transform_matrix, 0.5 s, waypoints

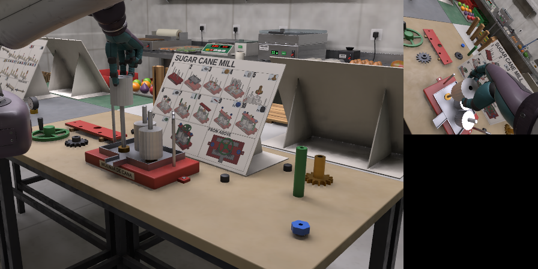R 421 169 228, 0 0 -100, 72 69 0, 50, tips 15 14 124, 24 79 125, 5 79 125, -10 42 56, -22 42 51. Base. Camera 2 -839 391, 53 80 -28, 83 -55 1
matrix: -0.689 0.725 -0.001 0.421 0.725 0.689 0.000 0.169 0.000 -0.001 -1.000 0.228; gripper: 0.050; thumb: 0.015 0.014 0.124; index: 0.024 0.079 0.125; middle: 0.005 0.079 0.125; ring: -0.010 0.042 0.056; little: -0.022 0.042 0.051
base: 0.000 0.000 0.000

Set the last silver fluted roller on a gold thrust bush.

matrix: -0.689 0.725 -0.001 0.421 0.725 0.689 0.000 0.169 0.000 -0.001 -1.000 0.178; gripper: 0.035; thumb: 0.016 0.038 0.119; index: 0.023 0.067 0.123; middle: 0.005 0.067 0.122; ring: -0.010 0.043 0.056; little: -0.021 0.042 0.051
